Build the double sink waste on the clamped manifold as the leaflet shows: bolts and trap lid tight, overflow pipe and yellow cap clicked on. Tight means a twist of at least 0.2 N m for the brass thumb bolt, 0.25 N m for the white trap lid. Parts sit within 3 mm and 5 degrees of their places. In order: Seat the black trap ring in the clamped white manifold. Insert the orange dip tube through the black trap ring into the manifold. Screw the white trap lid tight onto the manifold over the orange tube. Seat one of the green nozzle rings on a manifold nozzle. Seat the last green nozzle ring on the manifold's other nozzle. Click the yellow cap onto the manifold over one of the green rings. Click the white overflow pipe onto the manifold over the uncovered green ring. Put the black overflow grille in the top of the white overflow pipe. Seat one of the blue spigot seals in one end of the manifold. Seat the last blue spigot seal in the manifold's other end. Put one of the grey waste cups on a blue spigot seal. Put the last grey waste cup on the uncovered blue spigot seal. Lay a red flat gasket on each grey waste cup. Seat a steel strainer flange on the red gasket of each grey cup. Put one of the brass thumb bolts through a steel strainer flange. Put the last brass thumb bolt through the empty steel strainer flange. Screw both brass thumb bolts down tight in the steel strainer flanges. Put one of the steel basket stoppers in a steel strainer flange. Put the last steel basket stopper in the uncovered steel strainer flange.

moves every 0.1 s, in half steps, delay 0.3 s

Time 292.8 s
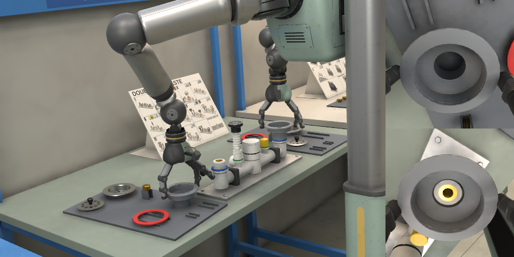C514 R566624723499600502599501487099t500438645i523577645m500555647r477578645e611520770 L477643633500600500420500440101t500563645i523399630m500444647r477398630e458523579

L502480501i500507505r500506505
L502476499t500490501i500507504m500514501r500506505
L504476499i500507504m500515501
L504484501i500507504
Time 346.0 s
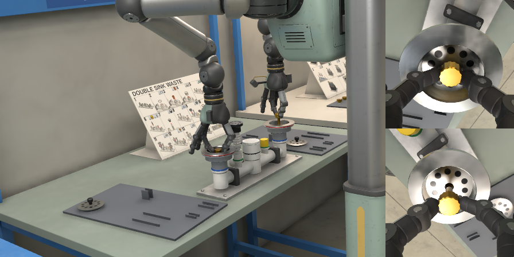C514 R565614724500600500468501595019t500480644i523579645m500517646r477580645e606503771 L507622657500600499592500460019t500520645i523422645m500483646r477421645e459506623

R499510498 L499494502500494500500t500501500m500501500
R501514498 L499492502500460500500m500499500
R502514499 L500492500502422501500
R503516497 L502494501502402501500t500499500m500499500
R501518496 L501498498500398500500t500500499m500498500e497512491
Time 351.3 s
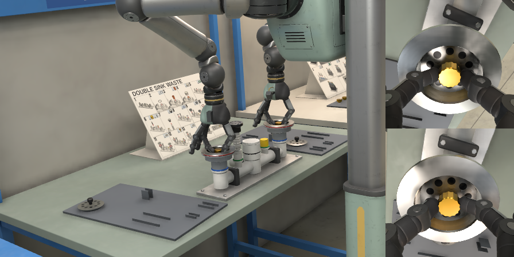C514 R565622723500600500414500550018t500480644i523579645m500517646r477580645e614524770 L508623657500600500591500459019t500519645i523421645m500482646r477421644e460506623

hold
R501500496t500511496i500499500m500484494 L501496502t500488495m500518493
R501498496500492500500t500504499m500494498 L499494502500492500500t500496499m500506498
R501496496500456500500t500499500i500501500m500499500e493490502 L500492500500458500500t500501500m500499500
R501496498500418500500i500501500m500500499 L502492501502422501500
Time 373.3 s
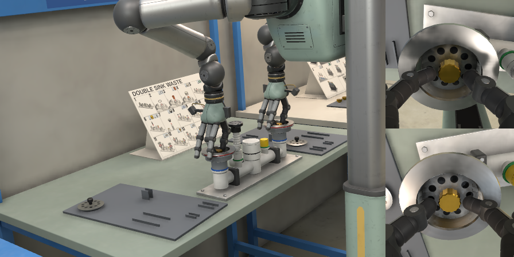C514 R565622723500600500445500416029t500476645i523590639m500522646r477581644e612520771 L508621657500600500543500590029t500524645i523418644m500477646r477421645e458514617

R502498499502382501500r500507494 L501500498500382500500i500491493r500491493e498512491
R501498498500384500500 L501498498500384500500r500494495
R501498498500384500500i500504496r500502498 L501498498500386500500
R501500498500384500500i500504496e491486502 L501500498500392500500
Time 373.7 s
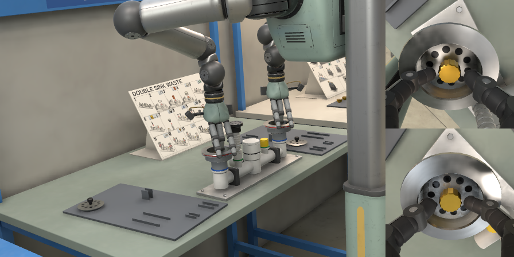C514 R565622723500600500531500405030t500476645i523596635m500523646r477600632e611518771 L508622657500600500457500590030t500525645i523403634m500477646r477402633e458518615

R501500498500384500500 L501500498499408502500i500496496r500498498
R501498498500382500500i500502498 L501498498499444502500
R503498497500386500500 L501498498500482500500r500497497
R503498497502382501500e489486501 L502498499
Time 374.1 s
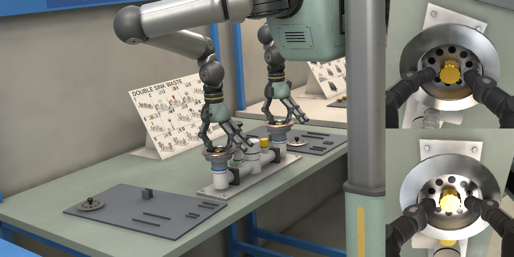C514 R565622724500600500593500464030t500476645i523598633m500523646r477602629e610516771 L508621657500600500404500529030t500525645i523402633m500477646r477400631e458521613

R502498499502382501500i500502498
R501498498500384500500 Li500496496
R501500498500384500500i500504497m500501501
R502500499500384500500e492488500
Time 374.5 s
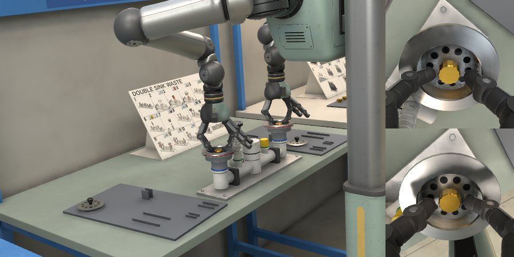C514 R565622724500600500587500549030t500476645i523596635m500523646r477602629e608513771 L508621657500600500401500513030t500525645i523402633m500477646r477400631e458521613

R502498499500386500500 Le498492501
R501498498500394500500i500504496 Li500496496
R500500500500406500500i500504496
R500500500500446500500
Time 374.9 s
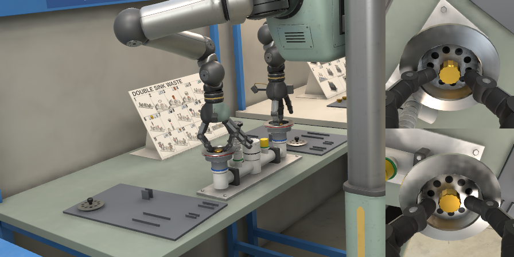C514 R565622724500600500518500598030t500476645i523598633m500523647r477602629e607511771 L508621657500600500401500513030t500525645i523402634m500477646r477400631e458521613

R501500498500480500500t500499500i500502498
Rm500501500
Li500496497
R502500499t500501500i500505496m500498500 L501500498t500499500i500495495m500501500r500498498
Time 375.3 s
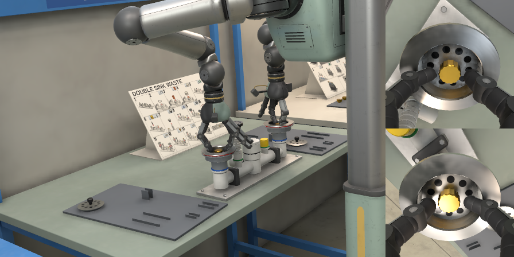C514 R565622724500600500463500593030t500476645i523599633m500523647r477602629e606510771 L508621657500600500401500513030t500525645i523403634m500477646r477400631e458520613

R502504499t500504500m500495500 L501504498t500496500m500505500
R502508499 L502506499
Rt500504500m500495500 L502504499t500496500m500505500r500497497
Rt500504500m500501500 Lt500496500m500505500
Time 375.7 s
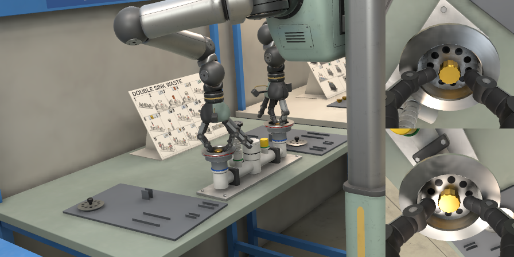C514 R565622724500600500463500593027t500476645i523600632m500521647r477602629e606511771 L508622657500600500401500513028t500524645i523401633m500478646r477400632e458521613

Rt500504498i500501499m500492497r500499501 Lt500498499m500503499
R502500499500506500500t500510496i500497502m500483493r500495505 L501500498502508501500t500493497i500498498m500512495r500499499
R502500499500540500500t500515494i500494505m500476489r500494505e499502498 L501500498502544501500t500487495i500501501m500521491r500502502
R503500497500578500500i500493506m500477490r500494505 L501498498500584500500t500485495i500504503m500523490r500505504
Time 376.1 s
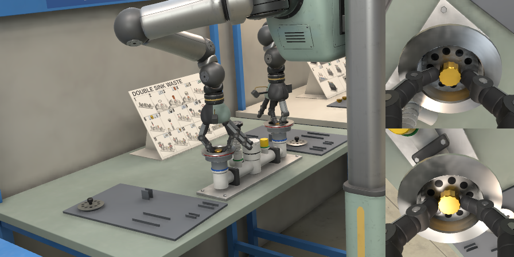C514 R565623724500600500463500593022t500479645i523601630m500519646r477602629e606511771 L508622657500600500401500513022t500521645i523402633m500482647r477401632e458521613

R501500496500600500500i500495504r500494505 L500498500500608500500i500505504m500523490r500506505
R501498498500606500500i500496503r500494505e506508500 L502498501500616500500t500486495i500505504r500506504e502484515
R501498498499606502500i500496502r500493505 L502498499499614502500i500505504r500505503
R501498498499608502500i500497502 L502498499502618501500r500503502
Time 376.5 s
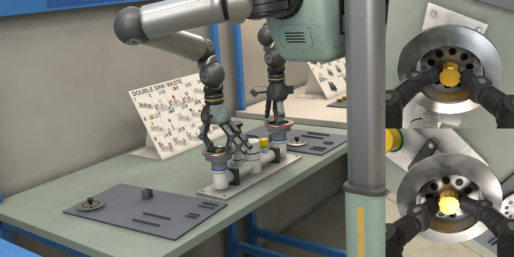C514 R565623724500600501513499599019t500480644i523593637m500517646r477596635e606513771 L508623657500600500423500563019t500519644i523406636m500483646r477405636e458520614

R501498498500606500500e506510500 L502498499500616500500e497482510
R501498498500608500500i500495503r500497502 L501498498500616500500
R499498498499608502500i500497502r500496502e508506502 L502498499500618500500
R501498498499608502500 L502498501500618500500
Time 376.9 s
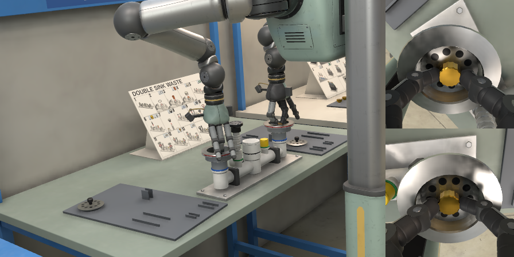C514 R565623724500600501580499560019t500480644i523589640m500517646r477589640e608515771 L508623657500600500499500600019t500519644i523412641m500483646r477414642e458516616

R501498498499608502500i500498501 L502498499500618500500
R501498498499608502500i500499500r500496502 L502498499500618500500e500480513
R501498498500608500500e502508499 L502498499500618500500
R500498500500608500500i500498501r500496502 L502498499500614500500
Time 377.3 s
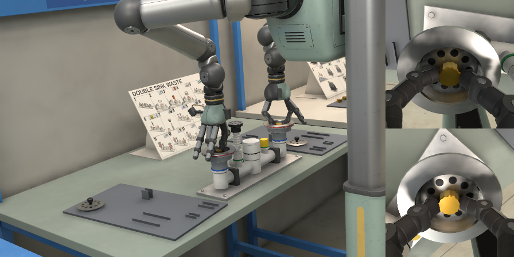C514 R565623723500600500599500483019t500480644i523586642m500517646r477585642e610517771 L508623657500600500577500564019t500519644i523412641m500483646r477413642e458513619

R501498498501606502500i500496502r500497501 L502498499500606500500
R501498498501608502500e506506500 L502498499500592500500
R501498498502608501500t500514495r500497501 L502498499501554498500
R501500498500608500500i500497501m500479491 L502498499501520498500
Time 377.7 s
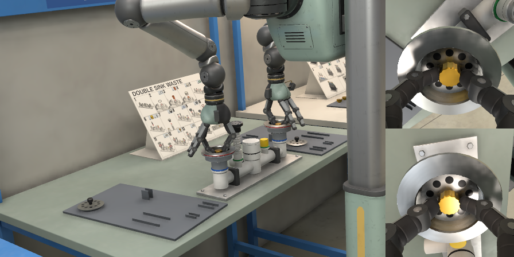C514 R565623723500600500555500417017t500481644i523583643m500516646r477581644e611519771 L508623657499600500599501484019t500519644i523412641m500483646r477413642e459509622

R501500498500608500500
R502502501500606500500e504508499
R502504501502598501500t500513495i500498501m500479491
R502504499502584501500
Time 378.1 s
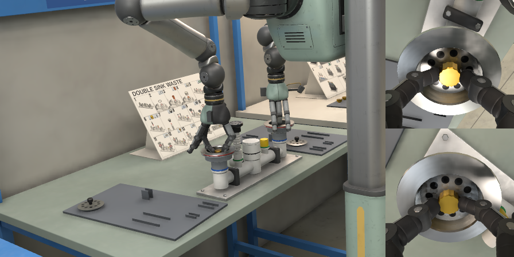C514 R565623723500600500477500403014t500483644i523579644m500514645r477578645e612521770 L508623657500600500592500460019t500519644i523413641m500483646r477413642e459508622

R502504499500550500500m500479490
R502504499498518499500
hold
hold
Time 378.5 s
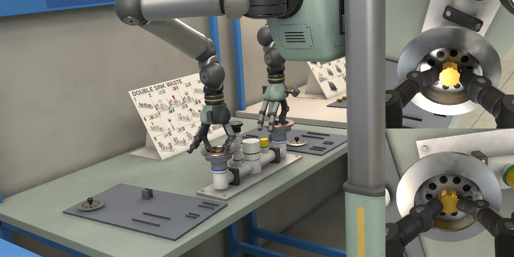C514 R565623723500600500427500432013t500483643i523578645m500514645r477578645e613523770 L508623657500600500592500460019t500519644i523413641m500483646r477413641e459508622

R505504497t500519491i500501499m500470483 L502494499t500493498i500499500m500512496r500499499
R506504495500502500500t500522490m500467481 L504492499500492500500t500499500m500501500r500499500
R506504495500518500500m500466480 L502492499500456500500t500501500m500499500
R507504498500536500500e496500499 L502492499500416500500r500499499e498502491
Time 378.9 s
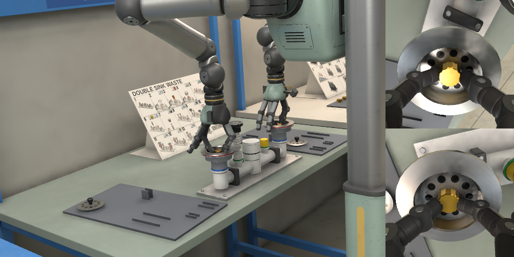C514 R564623724500600500426500433012t500483643i523577645m500513645r477578645e613523770 L508623657500600500592500460019t500519644i523412641m500482646r477414642e459508622

R506504495501544498500t500523489 L501494498500394500500t500501499i500501501m500500499e498508491
R506504495501542498500i500499501 L501498498500388500500t500502499i500502502
R506504495500526500500 L499500496500386500500t500503500i500501501m500498499
L501500496500386500500
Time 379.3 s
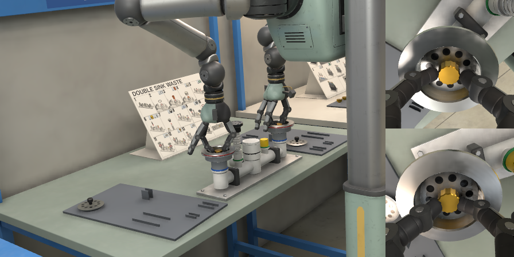C514 R565623724500600501411500455013t500483644i523578645m500514645r477578645e613523770 L508621658500600500597500524023t500520644i523412641m500480646r477414641e459509620

L501500496500384500500i500498499m500497500r500498499e500514492
L501500496500386500500t500502501i500492494r500492495
R504504495499502498500 L501498498500386500500i500490493r500488492
L501498498500384500500i500493495m500499501r500492494
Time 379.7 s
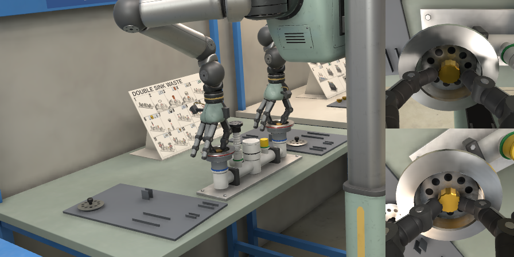C514 R565623724499600501408499462015t500483644i523577645m500515646r477578645e614523770 L508622657500600500553500585027t500523644i523412641m500478646r477413641e458513617

L501500498499386502500t500501500i500489491r500495496e501514498
L502500499500386500500t500501500r500496497
L502500499500384500500
Rt500521490m500465479 L501500498500386500500r500496496e501510496
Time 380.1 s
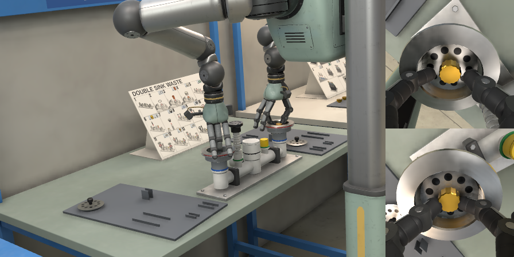C514 R565623724500600500407500462016t500482644i523577645m500516646r477578645e614523770 L508622657500600500470500595030t500524645i523405635m500477647r477404635e458516615

L501498498500392500500r500496496
L502498499500408500500i500496496
R504504493500498500500 L502498499500446500500
L500498500500482500500
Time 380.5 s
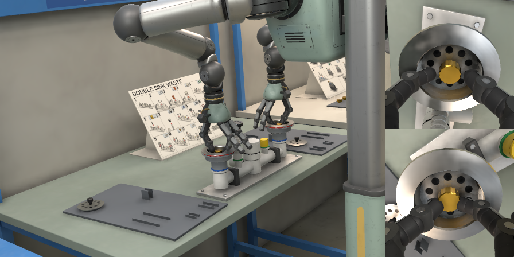C514 R565623724500600500407500463012t500484643i523577645m500514646r477578645e613523770 L508622657500600500409500540030t500525645i523401633m500477647r477400631e458519614

Li500497498m500499500
hold
R504506493498502499500 Li500496496
R505506491498518499500 Li500498498
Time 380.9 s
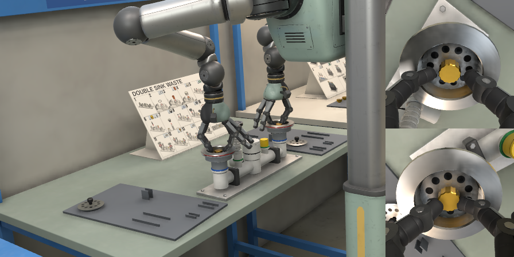C514 R565623724500600501407500463013t500484643i523577645m500515646r477578645e613523770 L508622658500600500401500517030t500525645i523401632m500477647r477398629e458520613

R505506491498536499500
R505508491498544499500
R505508489500542500500m500462477
R504508487500528500500t500523489m500463478
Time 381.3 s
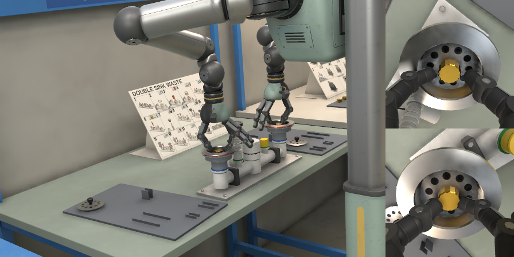C514 R565623725500600501403500476015t500483643i523577645m500515646r477578645e614523770 L508622658500600500401500517030t500525645i523398629m500476647r477398629e458520613

hold
hold
R504506487t500518493m500471485 L502504494t500498500m500502500
R504504487t500506498m500489496 L502508494t500495500m500505500
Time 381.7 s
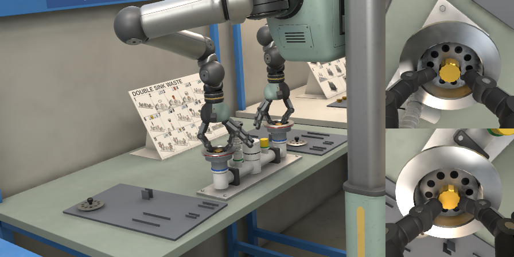C514 R565623725500600501400500496015t500483643i523577645m500515646r477578645e614524770 L508622658500600500402500517030t500525645i523398629m500477647r477398629e458520613

Rt500497501m500502501 L502506494
R504502487m500502501 Lt500495500m500504500
Rt500497501m500501500 Lt500499500m500501500
R503496488m500500499 L501500496501506502500t500494498i500502502m500509497r500502502
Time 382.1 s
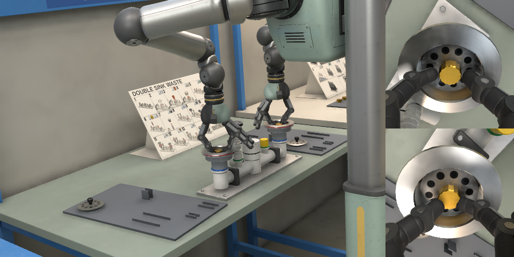C514 R565623725500600501400500497014t500484643i523577645m500516646r477578645e614524770 L508623658500600500402500517023t500522645i523398629m500481646r477398629e458521613

R501480490t500497500m500500499e493478504 L501500496500544500500t500488495i500506505m500517493r500505504
R500460494t500493501i500508496m500504499r500508496e488454507 L501500496500584500500t500484493m500523490r500506505
R504442507i500514492m500505499r500516491e508454507 L501500496500606500500i500506505r500506505
R515436521t500495501i500517490m500504500r500517490e539464508 L501498496500614500500t500484494i500506505r500506505
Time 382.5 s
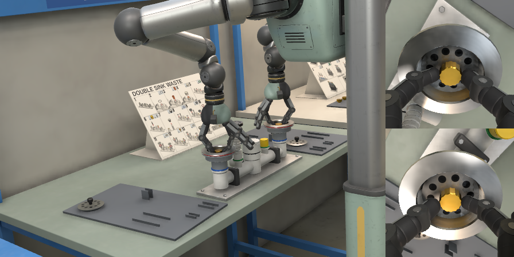C514 R565620723500600500400500496022t500480644i523577645m500519647r477578645e613522770 L508623657500600500408500539020t500520645i523401632m500483646r477401632e458521614

R530458546t500498501i500513491r500515490e572474505 L501498498499616502500i500507505r500507505
R541488564500498500500i500511492r500510492 L501498498501616502500i500507505r500507504
R546518570i500508493r500507495 L501498498502616501500r500507504e500482506
R542536569500498500500i500506495 L501498498500616500500i500505503r500507504
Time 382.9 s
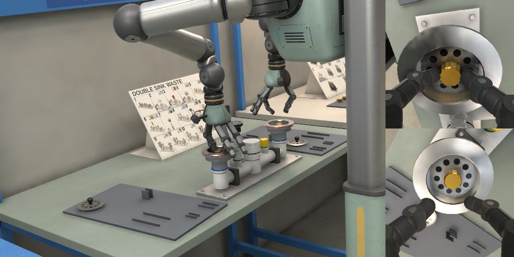C514 R568610729500600501400500496031t500475645i523594636m500524646r477595635e622514771 L508623657500600500459500591019t500520644i523407637m500483646r477407637e458518616

R539546564r500502498 L502498499500618500500r500507504
R534550560500498500500r500501499 L502498499500616500500r500507504e500480513
R534556560 L503498497501616498500i500503502r500507503
R535558558502498501500 L503498497501616498500
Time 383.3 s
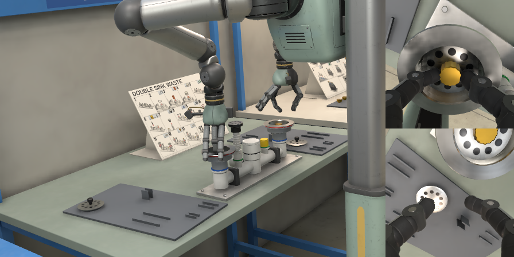C514 R577616744500600500400500495032t500474645i523601630m500524647r477602630e639515769 L508623657500600500543501590019t500520644i523413641m500483646r477415642e458514618

R534558554 L503498497502616501500
R529554544 L503498497502612501500e502478513
R522548532 L503496497501608498500i500499499m500523490
R513536519e491506502 L503496497499592498500
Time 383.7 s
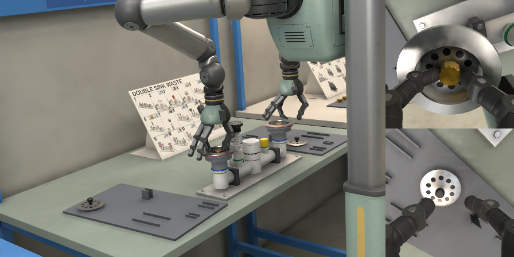C514 R584629757500600500400500493032t500474645i523602629m500524647r477603629e646518767 L508623657499600500597501525019t500519644i523416643m500483646r477422645e459511620

R504518507 L503496497500554500500
Li500502501
L503498497501502498500
hold
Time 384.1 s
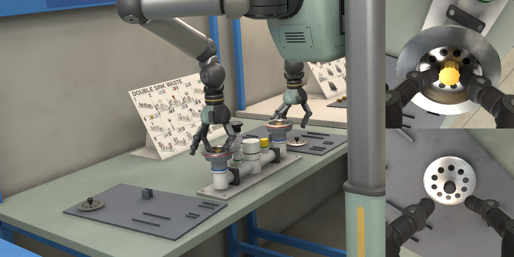C514 R587638763500600500400500493032t500474645i523602629m500524647r477603629e646520767 L508623657499600500592501460019t500519644i523415642m500482646r477423645e460507623

hold
R501510498 L503494497t500489496i500501500m500518493
R498522499500498500500 L503490497500492500500t500496499m500506498
R499528496 L503490497500456500500t500501500i500499500m500500499
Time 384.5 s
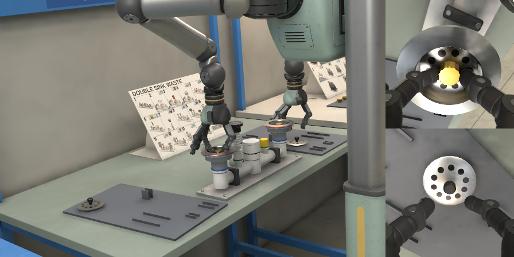C514 R588638763500600500400500493032t500474645i523602629m500524647r477603629e646520767 L508623657499600500592501460019t500519644i523417643m500482646r477423645e460507623

R502528494 L503490497501416498500m500500499
R501526496 L501494496501396498500t500502500
R499522498 L501498496500390500500t500502500m500499500
R499516498 L501500496500386500500t500504500i500499499m500497500r500498499e502516494
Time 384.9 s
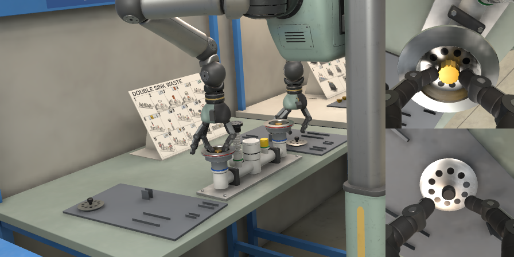C514 R587644763500600500400500493032t500474645i523602629m500524647r477603629e644522767 L508621657500600500600500492021t500519644i523416643m500480646r477423645e459508621

R501512498 L501500498500386500500i500499499m500496500
R501506498 L499500498500388500500
L499500498500386500500t500502500i500490494r500488494
L499500496500386500500t500502500i500488492r500484491e500510494
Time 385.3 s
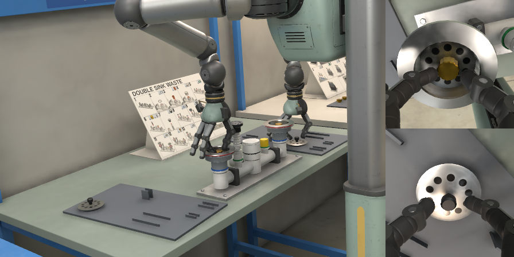C514 R587648763500600500400500492032t500474645i523602629m500524647r477603629e642524767 L508621657500600500572500569026t500522645i523416643m500478646r477421644e458511619

R501498498 L501500498500384500500i500486490
L501500498500386500500r500487491
L499500496500386500500i500493494
L499500496500386500500r500494495
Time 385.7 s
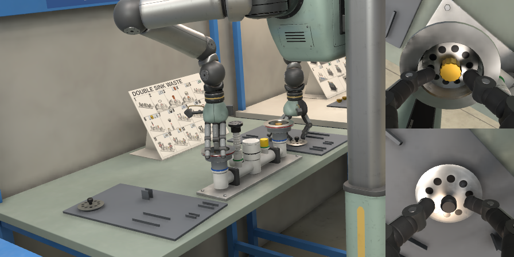C514 R587648763500600500400500492032t500474645i523602629m500524647r477603629e642525767 L508621657500600500493500600030t500524645i523406636m500477646r477408637e458514616

L499500496499388502500i500497497e497510495
L501498498499396502500i500496496m500499501
L502498499500410500500i500496496r500499499
L501500496502446501500
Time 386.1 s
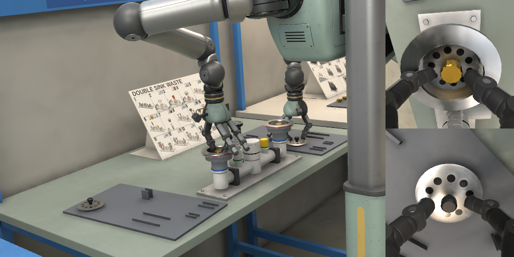C514 R587649763500600500400500492032t500474645i523602629m500524647r477603629e642525767 L508622657500600500420500560030t500525645i523401633m500477646r477399631e458518614

L501500496502482501500
hold
L501500498500500500500
Lt500499500m500502500r500499499
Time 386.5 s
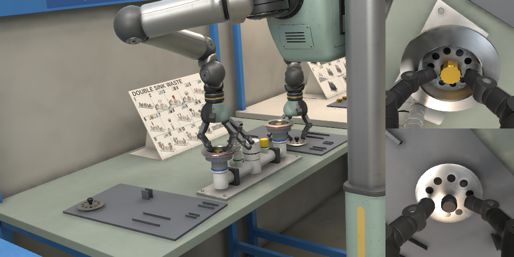C514 R587648763500600500400500492032t500474645i523602629m500524647r477603629e642525767 L508621657500600500402500521030t500525645i523401633m500477647r477399630e458520613

L501504498t500496500m500505500
L502508501m500505500
Lt500496500m500505500
Lt500496500m500505500
Lt500496499i500497497m500508498r500501501
